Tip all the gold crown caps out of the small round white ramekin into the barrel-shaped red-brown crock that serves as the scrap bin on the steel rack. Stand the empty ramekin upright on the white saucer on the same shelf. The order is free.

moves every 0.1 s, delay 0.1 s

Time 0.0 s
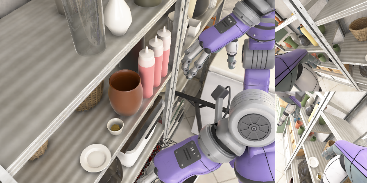C549 R547607369500600500404500472096t515488623i521606624m504606625r487607622e593623404 L519622305500600500596500528096t515512623i521394624m504394625r487393622e579627275

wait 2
Ri501500500r500489501
Ri502500500m501500500r500458494
Ri502500500m502500500r502437467
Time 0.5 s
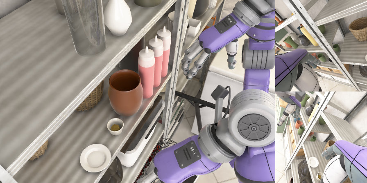C549 R547607369500600500404500472096t515488623i522605624m504606625r487590622e593623404 L519622305500600500596500528096t515512623i521394624m504394625r487393622e579627275

Rr503449447
Rr502478457
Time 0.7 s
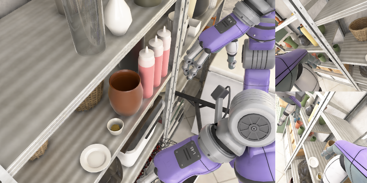C549 R547607369500600500404500472096t515488623i523605624m505606625r488550603e593623404 L519622305500600500596500528096t515512623i521394624m504394625r487393622e579627275

Rr501496479
Rr500499493
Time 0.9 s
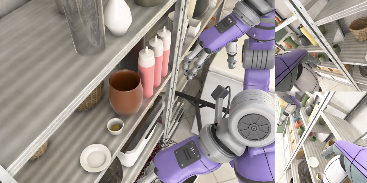C549 R547607369500600500404500472096t515488623i523606624m506606625r490540572e593623404 L519622305500600500596500528096t515512623i521394624m504394625r487393622e579627275

Rr500500495
R497503502499501501500
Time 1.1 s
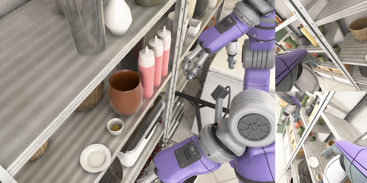C549 R547607369500600500404500472096t515488623i523606624m506606625r490539568e593623404 L519622305500600500596500528096t515512623i521394624m504394625r487393622e579627275

R493508506498503503500
R486515512495506506500
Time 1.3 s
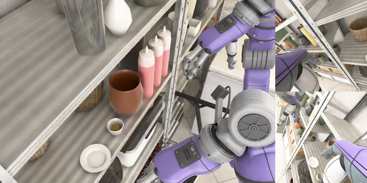C549 R546608370498600499403498474096t515488623i523606624m506606625r490540566e593624406 L519622305500600500596500528096t515512623i521394624m504394625r487393622e579627275

R479523518492509509500
R476528520491511511500
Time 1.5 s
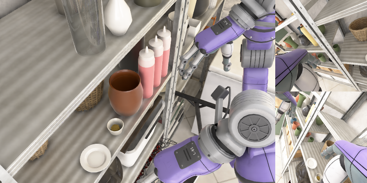C549 R542612372493600495403492479096t515488623i523606624m506606625r490540566e594630414 L519622305500600500596500528096t515512623i521394624m504394625r487393622e579627275

R474530521491512512500
R474531520491512513500
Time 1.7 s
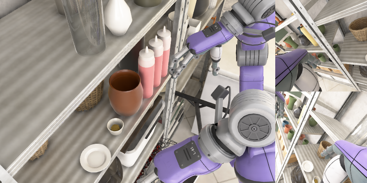C549 R537618376484598489402483488096t515488623i523606624m506606625r490540566e594637422 L519622305500600500596500528096t515512623i521394624m504394625r487393622e579627275

R473533519491511513500
R474533518491510513500
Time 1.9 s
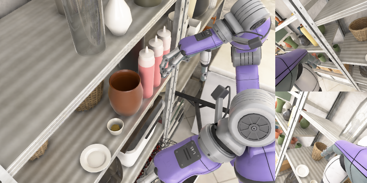C549 R530625380474595484404473499096t515488623i523606624m506606625r490540566e593646429 L519622305500600500596500528096t515512623i521394624m504394625r487393622e579627275

R474533518491510513500
R474534517491510514500
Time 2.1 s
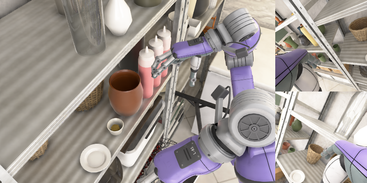C549 R523633385461590479408462510096t515488623i523606624m506606625r490540566e590657435 L519622305500600500596500528096t515512623i521394624m504394625r487393622e579627275

R474534515491510515500
R474534513492509515500
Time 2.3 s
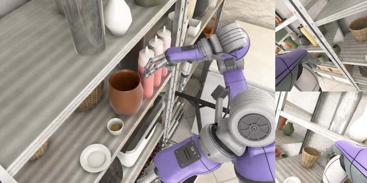C549 R517641388449583476414453520096t515488623i523606624m506606625r490540566e583670439 L519622305500600500596500528096t515512623i521394624m504394625r487393622e579627275

R474534512492509514500
R474535510492509514500e453576489
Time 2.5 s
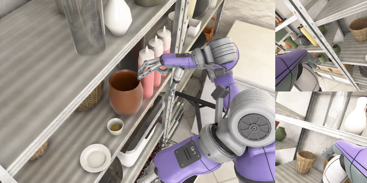C549 R512646390441577475419447526096t515488623i523606624m506606625r490540566e574685439 L519622305500600500596500528096t515512623i521394624m504394625r487393622e579627275

R474535509492508515500e460578479
R474535508491509514500e472576474
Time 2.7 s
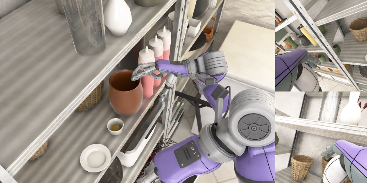C549 R506653392432568474427441534096t515488623i523606624m506606625r490540566e564702435 L519622305500600500596500528096t515512623i521394624m504394625r487393622e579627275

R475534507491510514500i500498501
R477532505490510512500t500506501i500492501m500494500
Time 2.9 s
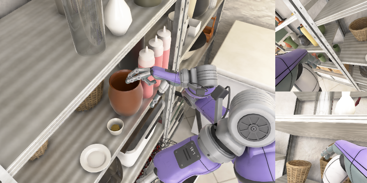C549 R500659393423558473437436543096t515488623i523606624m506606625r490540566e561718428 L519622305500600500596500528096t515512623i521394624m504394625r487393622e579627275

R477532504489511510500t500510501m500489500
R479529503489513508500t500508501m500495500
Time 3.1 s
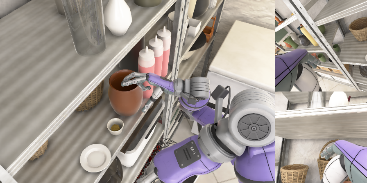C549 R495666394417549475446435553095t515491624i523600626m506603625r490540566e561729422 L519622305500600500596500528096t515512623i521394624m504394625r487393622e579627275

R482526501488513507500t500505500i501497500m500495500
R485523500487514505500t500505501i500497500
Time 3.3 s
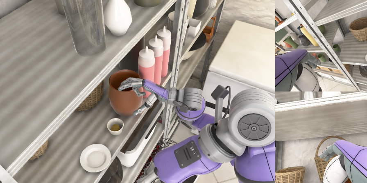C549 R491672395412542479455437563086t515497624i523597625m506598625r490540566e562737417 L519622305500600500596500528096t515512623i521394624m504394625r487393622e579627275

R487521499487514503500t500514501i500493501m500493500r500500497
R490519498488515502500t500503500i500499500m500499500r501500500
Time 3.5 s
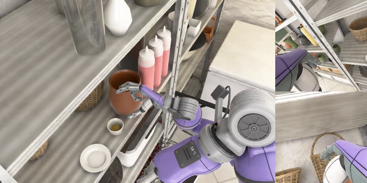C549 R488676395409537484464442573080t515500625i524595625m506596625r490540566e560741412 L519622305500600500596500528096t515512623i521394624m504394625r487393622e579627275

R493517498488515501500t500496499i500502500r500500501
R495516498488515500500
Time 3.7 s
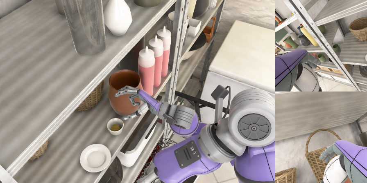C549 R486680394407535491473449582073t515505625i523593626m506594625r490540565e558743408 L519622305500600500596500528096t515512623i521394624m504394625r487393622e579627275

R496515499488515498500
R497515499488515497500t500498500
